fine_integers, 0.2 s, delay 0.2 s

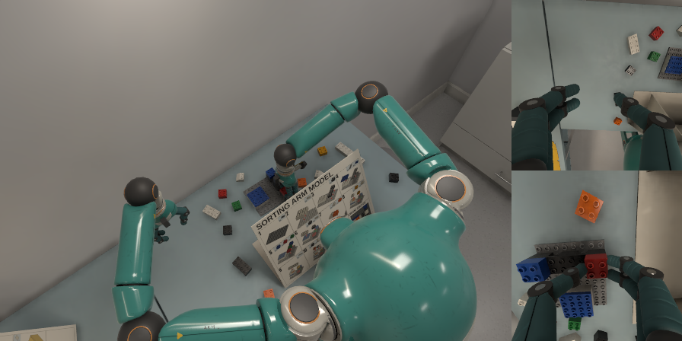R 437 -34 854, 0 1 -100, -100 8 0, 25, tips 0 -21 144, 12 21 146, -12 21 146. L 463 365 1063, 0 0 -100, -1 -100 0, 49, tips 0 34 145, 12 -32 146, -12 -32 146. Base. Camera 4 304 1932, 46 -24 -86, -59 -80 -9
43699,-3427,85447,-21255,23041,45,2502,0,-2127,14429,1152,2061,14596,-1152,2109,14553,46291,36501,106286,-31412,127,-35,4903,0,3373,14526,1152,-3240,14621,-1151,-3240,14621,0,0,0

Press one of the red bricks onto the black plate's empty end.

43701,-3508,84282,-21267,23071,44,1031,0,335,13308,1151,-40,13806,-1151,192,13931,46372,36506,106253,-31413,127,-23,4958,0,3400,14530,1152,-3272,14627,-1151,-3272,14627,5,4,1
